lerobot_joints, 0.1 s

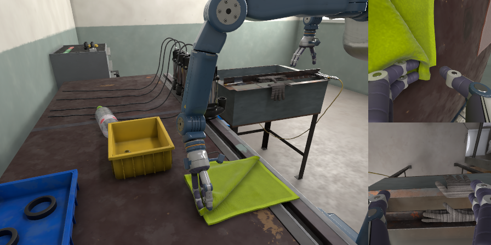R joints 117 0 66 0 -50 -90, 659 -226 244, 0 0 -100, 0 100 0, 126, tips 0 -75 146, 12 74 147, -12 74 147. L joints 88 78 78 -68 -42 -17, 4 640 35, -67 4 -74, -74 4 67, 32, tips 0 25 146, 12 -25 146, -12 -25 146. Torso joints 827. Camera -442 830 511, 87 -26 -42, -29 -96 -2
{"right_j1.pos": 117.0, "right_j2.pos": 0.0, "right_j3.pos": 66.1, "right_j4.pos": 0.0, "right_j5.pos": -49.9, "right_j6.pos": -90.0, "right_grip.pos": 100, "right_thumb_x.pos": 0.0, "right_thumb_y.pos": -74.9, "right_thumb_z.pos": 145.6, "right_index_x.pos": 11.5, "right_index_y.pos": 73.6, "right_index_z.pos": 146.7, "right_middle_x.pos": -11.5, "right_middle_y.pos": 73.6, "right_middle_z.pos": 146.7, "left_j1.pos": 87.6, "left_j2.pos": 77.8, "left_j3.pos": 78.3, "left_j4.pos": -67.7, "left_j5.pos": -42.1, "left_j6.pos": -17.4, "left_grip.pos": 26, "left_thumb_x.pos": 0.0, "left_thumb_y.pos": 24.6, "left_thumb_z.pos": 145.5, "left_index_x.pos": 11.5, "left_index_y.pos": -25.1, "left_index_z.pos": 146.0, "left_middle_x.pos": -11.5, "left_middle_y.pos": -24.8, "left_middle_z.pos": 145.8, "t1.pos": 827.0}

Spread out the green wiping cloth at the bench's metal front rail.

{"right_j1.pos": 116.8, "right_j2.pos": 0.0, "right_j3.pos": 65.9, "right_j4.pos": 0.0, "right_j5.pos": -50.1, "right_j6.pos": -90.0, "right_grip.pos": 100, "right_thumb_x.pos": 0.0, "right_thumb_y.pos": -74.9, "right_thumb_z.pos": 145.6, "right_index_x.pos": 11.5, "right_index_y.pos": 73.6, "right_index_z.pos": 146.8, "right_middle_x.pos": -11.5, "right_middle_y.pos": 73.6, "right_middle_z.pos": 146.8, "left_j1.pos": 87.0, "left_j2.pos": 76.3, "left_j3.pos": 77.6, "left_j4.pos": -66.7, "left_j5.pos": -44.6, "left_j6.pos": -17.3, "left_grip.pos": 31, "left_thumb_x.pos": 0.0, "left_thumb_y.pos": 25.2, "left_thumb_z.pos": 145.9, "left_index_x.pos": 11.5, "left_index_y.pos": -31.7, "left_index_z.pos": 147.2, "left_middle_x.pos": -11.5, "left_middle_y.pos": -32.0, "left_middle_z.pos": 147.5, "t1.pos": 826.8}
